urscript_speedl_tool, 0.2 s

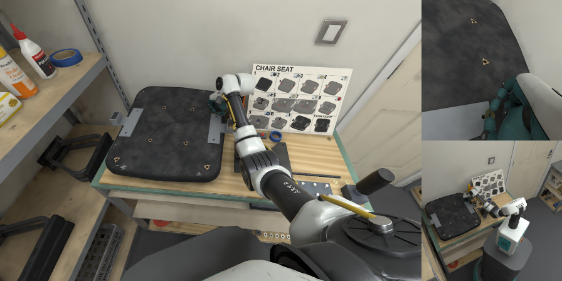R 30 562 612, 0 100 0, -71 0 71, 4, tips 18 32 107, 19 59 109, 7 44 65, -10 43 58, -22 41 53. Base. Head -20 50. Camera 677, 0 78 63, 100 0 0

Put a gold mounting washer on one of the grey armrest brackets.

speedl(in_tool([0.003, -0.002, 0.022, 0.00, 0.00, 0.00]), a=5)
rq_move(254)
set_thumb([0.000, 0.000, 0.000])
set_index([0.000, 0.000, 0.000])
set_middle([0.000, 0.000, 0.000])
set_ring([0.000, 0.000, 0.000])
set_little([0.000, 0.000, 0.000])
set_base([0.000, 0.000, 0.00])
set_head([0.00, 0.00])
